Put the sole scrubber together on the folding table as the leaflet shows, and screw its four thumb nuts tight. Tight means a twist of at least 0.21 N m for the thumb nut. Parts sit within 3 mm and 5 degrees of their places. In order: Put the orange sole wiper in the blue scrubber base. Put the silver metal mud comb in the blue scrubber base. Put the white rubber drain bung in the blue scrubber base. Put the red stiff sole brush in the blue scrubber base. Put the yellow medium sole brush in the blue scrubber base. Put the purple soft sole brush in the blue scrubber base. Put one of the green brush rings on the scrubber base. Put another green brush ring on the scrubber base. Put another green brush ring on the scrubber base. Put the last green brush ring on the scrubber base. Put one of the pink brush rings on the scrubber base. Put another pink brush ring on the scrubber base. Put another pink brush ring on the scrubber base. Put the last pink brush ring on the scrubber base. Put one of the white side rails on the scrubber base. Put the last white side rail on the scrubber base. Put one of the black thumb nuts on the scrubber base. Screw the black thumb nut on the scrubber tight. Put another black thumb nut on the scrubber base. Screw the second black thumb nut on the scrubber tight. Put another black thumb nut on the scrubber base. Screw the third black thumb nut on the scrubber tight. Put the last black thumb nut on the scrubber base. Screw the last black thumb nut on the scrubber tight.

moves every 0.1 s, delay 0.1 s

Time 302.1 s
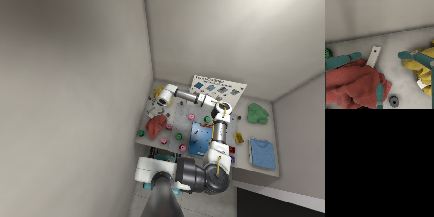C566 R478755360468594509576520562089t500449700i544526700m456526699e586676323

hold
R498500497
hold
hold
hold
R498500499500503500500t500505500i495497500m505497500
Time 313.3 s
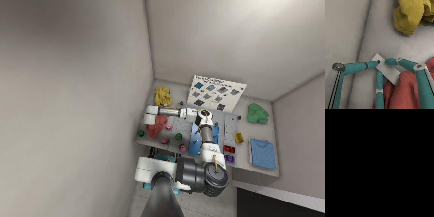C566 R469776359489588546580536451019t500489699i517510701m485508700e566699319

Ri495499498m507500497
Ri496500498m508500497
Rm509500498
R500498499
R500496498
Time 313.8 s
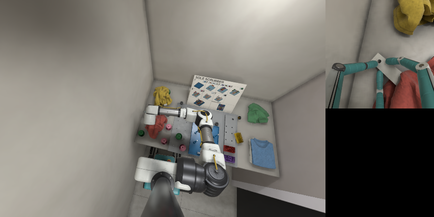C566 R469776359489588546580536451020t500489699i520511701m487508698e566699319

R501493498
R501491497
R502490497
R502490497
R502490497
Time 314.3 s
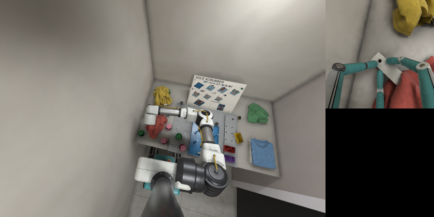C566 R470774358489588546580536451019t500489699i520511701m488508698e566698320

R501491497500500499500
R501492497
R500494498
R500495498
R500496499
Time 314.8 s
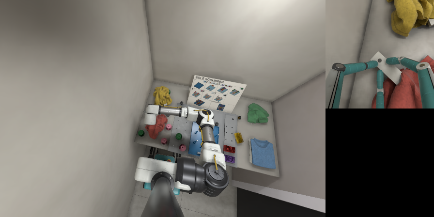C566 R471771357489588546580535451019t500489699i520511701m489508698e567697320

hold
hold
hold
R500497498m496500502
R501494496
